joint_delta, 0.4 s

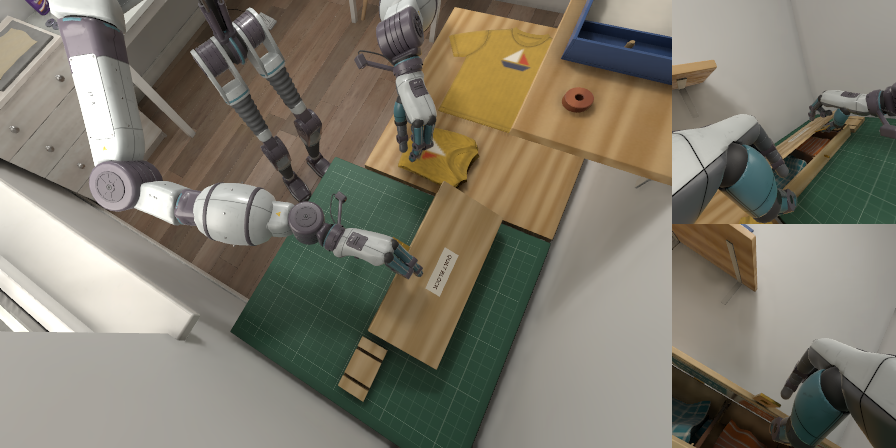R joints 64 38 -66 84 -35 -21 96, 905 -108 938, 68 27 -68, 64 24 73, 16, tips 21 32 153, 23 83 155, 9 54 93. L joints 48 44 -44 117 28 -53 52, 698 90 978, 24 -35 -90, -94 15 -31, 10, tips 21 -37 154, 23 -79 155, 9 -54 93. Torso joints 526. Base. Camera 990 -231 1666, -36 9 -93, 63 76 -17

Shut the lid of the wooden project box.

R394473613492351543552497t500503500i499500500m500500500 L500500500500499500500501t500500500i500500500m500500500 B500500500
